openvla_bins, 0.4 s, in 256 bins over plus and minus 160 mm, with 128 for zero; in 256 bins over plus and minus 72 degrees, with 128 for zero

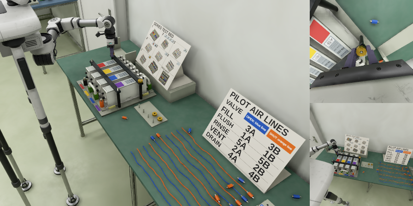R -292 -339 1870, -1 77 64, -8 -64 77, 30. Base. Camera 1082, 1 -77 -64

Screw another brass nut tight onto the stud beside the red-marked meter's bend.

128 127 128 128 121 122 102 128 128 128
